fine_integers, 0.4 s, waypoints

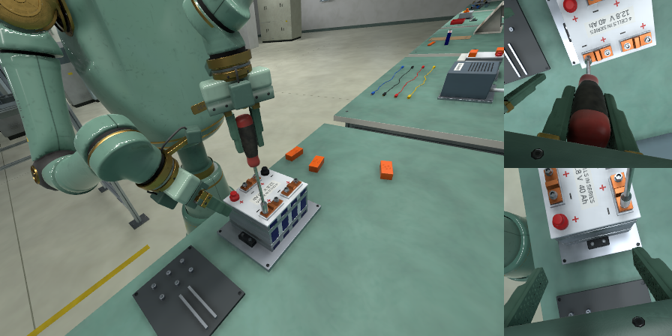R 346 -170 200, 1 50 -86, 100 -1 0, 94. L 404 -82 306, 8 0 -100, 52 85 4, 30. Base. Camera 680 -335 504, -61 55 -57, 73 66 -15
34634,-16979,19955,-19384,-19135,-5257,9419,40359,-8242,30617,8369,29521,298,2950,0,0,0

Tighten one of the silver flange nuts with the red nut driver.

34618,-16990,19953,-19382,-19132,-5258,9419,40100,-8244,30404,20609,22840,919,1987,1,2,0
